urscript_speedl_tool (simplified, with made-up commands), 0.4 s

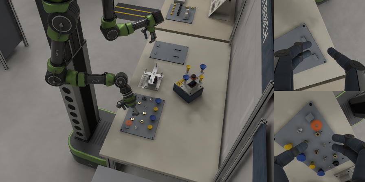R -34 1275 917, -1 100 1, -65 -1 76, 50, tips 0 -33 131, 12 34 134, -12 34 134. L 99 1254 1575, 0 100 0, -67 0 75, 36, tips 0 27 145, 12 -26 147, -12 -26 146. Base. Camera 1374, 1 76 65, 100 -1 0

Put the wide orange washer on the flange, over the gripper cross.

right: speedl(in_tool([0.025, -0.008, 0.039, 0.02, 0.00, -0.54]), a=5)
right: rq_move(162)
right: set_thumb([0.000, 0.000, -0.004])
right: set_index([0.000, -0.001, -0.001])
right: set_middle([0.000, -0.002, -0.001])
left: speedl(in_tool([0.000, 0.000, 0.000, 0.00, 0.00, 0.00]), a=5)
left: rq_move(183)
left: set_thumb([0.000, 0.000, 0.000])
left: set_index([0.000, 0.000, 0.000])
left: set_middle([0.000, 0.000, 0.000])
set_base([0.000, 0.000, 0.000])
